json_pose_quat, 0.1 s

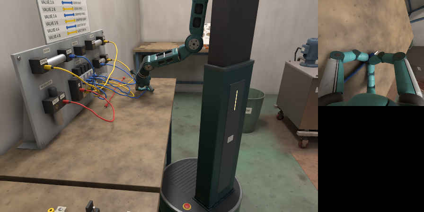R 393 101 809, 37 -55 -75, -50 -80 33, 7, tips 0 -16 136, 4 2 130, -13 8 136. Base. Camera -689 864 1290, 71 -56 -42, -63 -78 -2
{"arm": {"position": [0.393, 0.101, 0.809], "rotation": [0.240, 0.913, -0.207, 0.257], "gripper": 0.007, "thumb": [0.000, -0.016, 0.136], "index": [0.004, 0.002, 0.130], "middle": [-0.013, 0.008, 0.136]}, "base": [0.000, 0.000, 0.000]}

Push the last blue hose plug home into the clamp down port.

{"arm": {"position": [0.394, 0.100, 0.807], "rotation": [0.240, 0.912, -0.206, 0.260], "gripper": 0.000, "thumb": [0.000, -0.008, 0.131], "middle": [-0.004, 0.002, 0.130]}, "base": [0.000, 0.000, -0.001]}
